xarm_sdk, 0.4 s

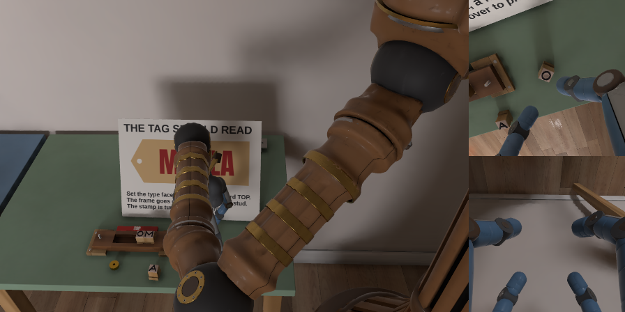R 366 -209 99, 16 2 -99, 98 13 16, 90, tips 0 -55 179, 54 0 179, 0 55 179, -54 0 179. L 424 441 122, 0 -2 -100, -26 -97 2, 40, tips 0 30 179, 143 0 160, 0 -30 179, -144 0 159. Base. Camera -194 789 973, 61 -45 -66, -61 -79 -3
right.set_servo_cartesian([365.7, -208.9, 98.8, 170.6, 0.2, 97.4])
right.set_gripper_position(393)
right.move_thumb(0.0, -55.2, 179.2)
right.move_index(54.4, -0.1, 178.8)
right.move_middle(0.0, 54.7, 178.7)
right.move_ring(-54.2, -0.1, 178.8)
left.set_servo_cartesian([423.6, 440.9, 122.3, 179.0, 0.0, -14.8])
left.set_gripper_position(174)
left.move_thumb(0.0, 29.9, 178.8)
left.move_index(143.4, 0.0, 159.9)
left.move_middle(0.4, -29.6, 178.7)
left.move_ring(-144.4, 0.1, 159.0)
base.move(0.0, 0.0, 0.0)

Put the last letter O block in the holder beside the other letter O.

right.set_servo_cartesian([365.7, -208.7, 98.8, 170.6, 0.2, 97.4])
right.move_index(54.8, -0.1, 178.8)
right.move_middle(0.0, 55.1, 178.8)
right.move_ring(-54.6, -0.1, 178.8)
left.set_servo_cartesian([423.9, 440.5, 80.6, 180.1, 0.3, 4.5])
left.set_gripper_position(173)
left.move_thumb(0.0, 30.0, 178.8)
left.move_index(147.3, 0.0, 156.0)
left.move_middle(0.4, -30.0, 178.6)
left.move_ring(-145.7, 0.1, 157.4)
base.move(-0.1, 0.0, 0.0)
